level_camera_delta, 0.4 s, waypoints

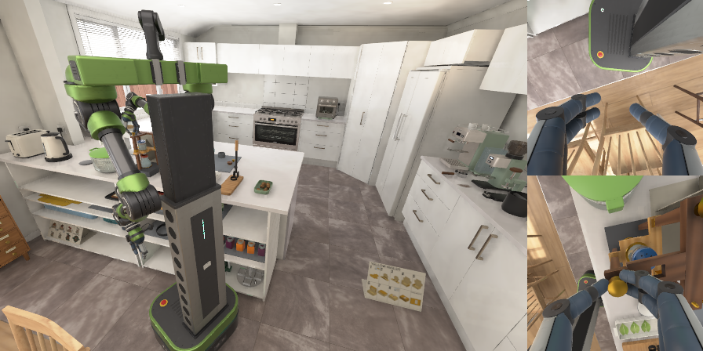R -914 448 1536, 0 100 0, 35 0 94, 16, tips 0 -16 143, 12 14 144, -12 19 146. L -563 835 799, 0 100 0, 78 0 -62, 40, tips 0 29 145, 12 -28 146, -12 -28 146. Base. Camera 1675, 2 44 90, 100 -4 0

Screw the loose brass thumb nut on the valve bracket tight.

R501503499500568499485t500517493i500489497m500481493 L500500500500500500501t500500500i500501500m500501500 B500500500
